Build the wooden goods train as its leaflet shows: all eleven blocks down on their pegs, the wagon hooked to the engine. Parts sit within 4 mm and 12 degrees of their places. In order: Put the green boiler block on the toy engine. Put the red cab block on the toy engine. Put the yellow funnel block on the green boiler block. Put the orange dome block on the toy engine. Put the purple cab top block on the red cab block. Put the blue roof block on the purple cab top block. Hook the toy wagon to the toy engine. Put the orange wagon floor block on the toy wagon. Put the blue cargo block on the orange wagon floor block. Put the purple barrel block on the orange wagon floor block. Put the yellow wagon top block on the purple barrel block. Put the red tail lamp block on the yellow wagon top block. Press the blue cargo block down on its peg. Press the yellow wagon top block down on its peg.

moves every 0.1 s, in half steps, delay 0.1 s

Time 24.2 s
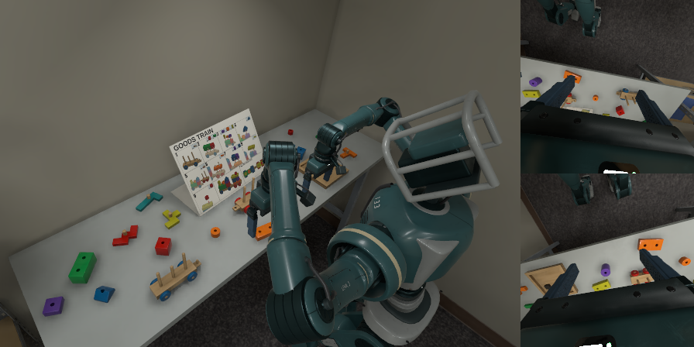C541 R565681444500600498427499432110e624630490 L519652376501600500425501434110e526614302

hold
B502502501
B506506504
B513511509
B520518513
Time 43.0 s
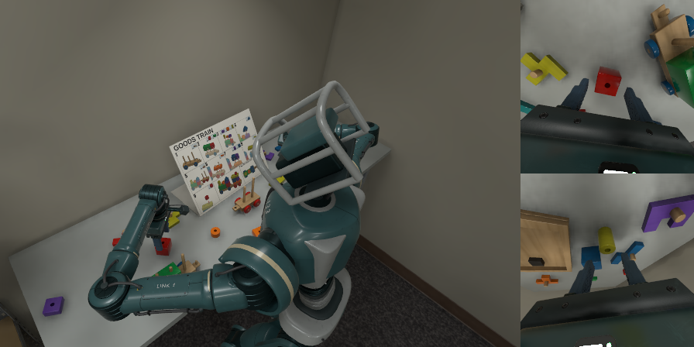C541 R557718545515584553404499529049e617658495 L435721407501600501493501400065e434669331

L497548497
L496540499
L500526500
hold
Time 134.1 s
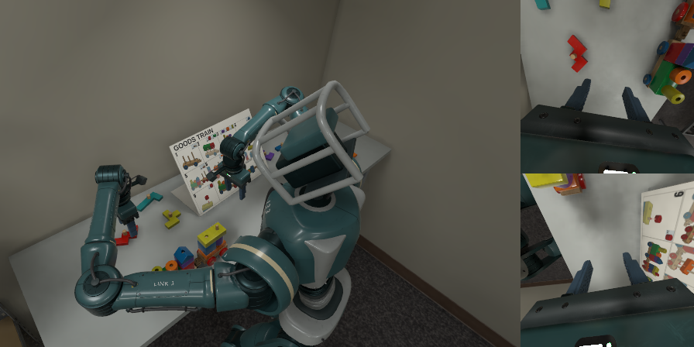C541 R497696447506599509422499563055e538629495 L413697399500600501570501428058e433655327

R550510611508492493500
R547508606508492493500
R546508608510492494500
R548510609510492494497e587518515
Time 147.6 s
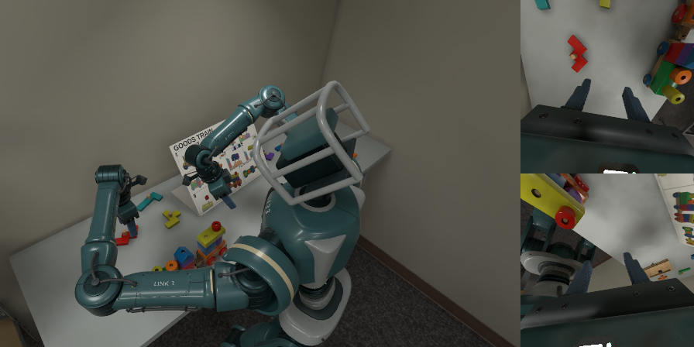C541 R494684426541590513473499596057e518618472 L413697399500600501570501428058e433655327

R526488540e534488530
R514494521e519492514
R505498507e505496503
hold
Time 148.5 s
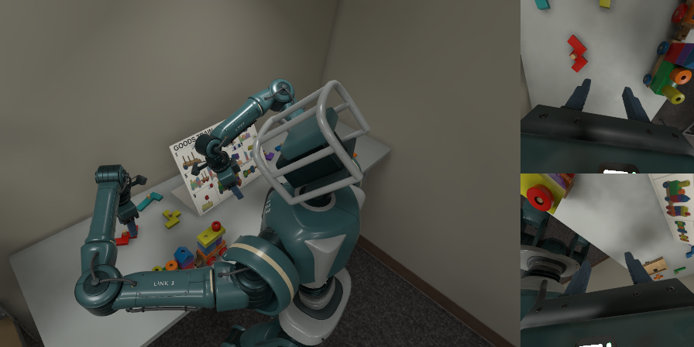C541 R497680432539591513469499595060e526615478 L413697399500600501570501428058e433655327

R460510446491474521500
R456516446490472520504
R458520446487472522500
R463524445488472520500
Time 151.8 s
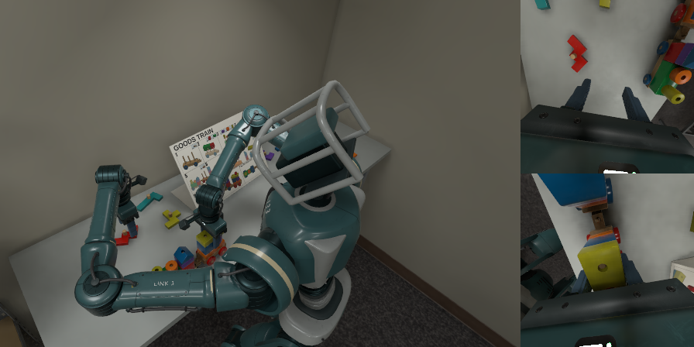C541 R477716405498600500426499567044e507634467 L413697399500600501570501428058e433655327

hold
R502500500500502500500
R504502499500506500500
R507502495500508500500
R507502495500508500514
hold
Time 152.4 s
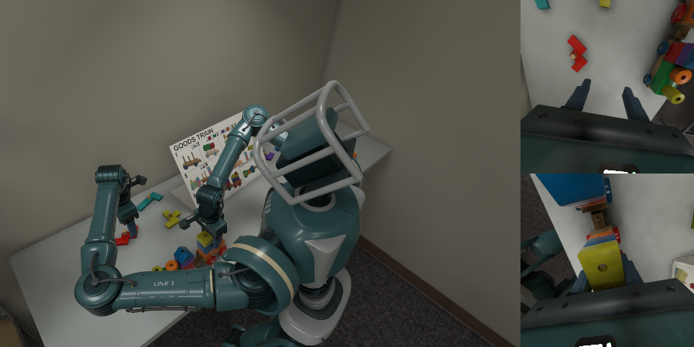C541 R478716405498600500428499570044e508634467 L413697399500600501570501428058e433655327

hold
hold
hold
hold
R500478498
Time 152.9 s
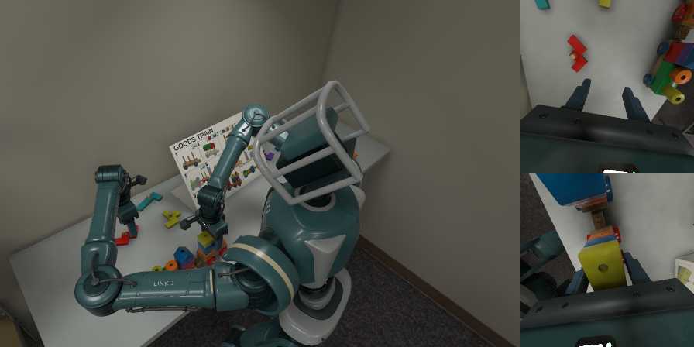C541 R479716404498600500430498571058e507634467 L413697399500600501570501428058e433655327

R500454498
R500430498e518460504
R504420501500500500504e522454503
R514416513
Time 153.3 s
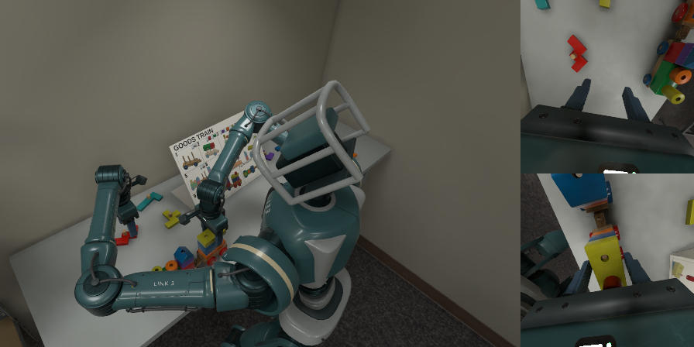C541 R479708404498600500430498571058e509629467 L413697399500600501570501428058e433655327

R525424534500500500509
R538438561
R546450580500500498503
R549456584 L500500500
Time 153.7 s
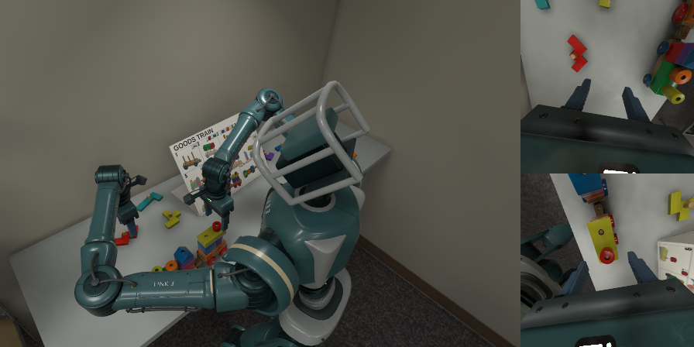C541 R483692411497600500430498571071e519621474 L413697399500600501570501428058e433655327

R548458580
R540468562
R528480541
R512490519
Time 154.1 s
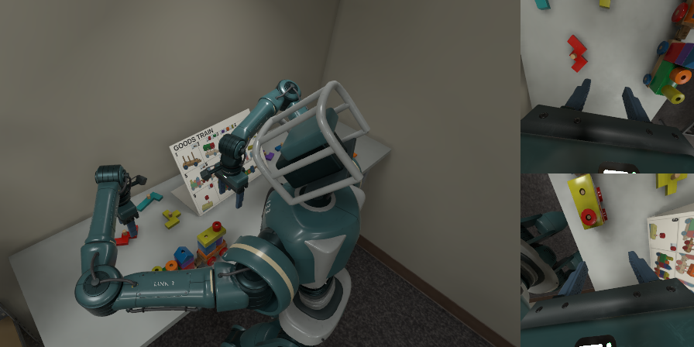C541 R493683426497600500430498571074e534619488 L413697399500600501570501428058e433655327

hold
hold
hold
hold
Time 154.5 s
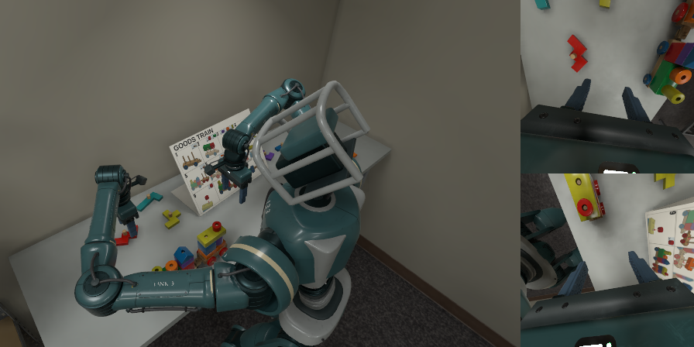C541 R495682429498600500429499571074e537619489 L413697399500600501570501428058e433655327

hold
hold
hold
hold
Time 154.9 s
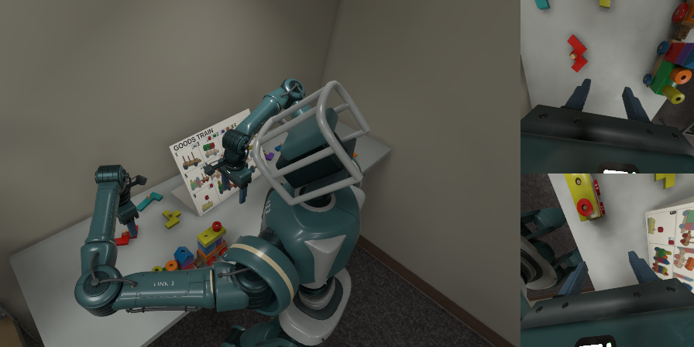C541 R495682429498600500429499571074e536619489 L413697399500600501570501428058e433655327

hold
hold
hold
hold
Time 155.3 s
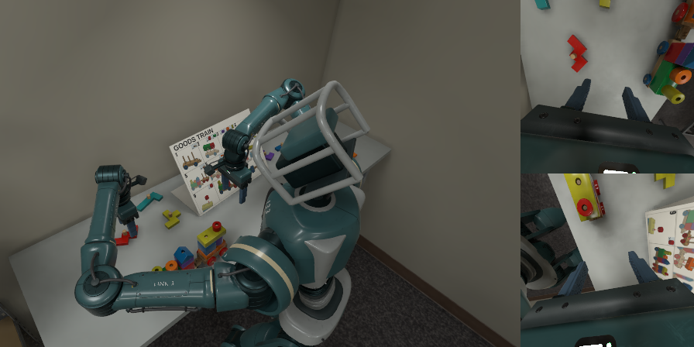C541 R495682429498600500429499571074e536619489 L413697399500600501570501428058e433655327

done
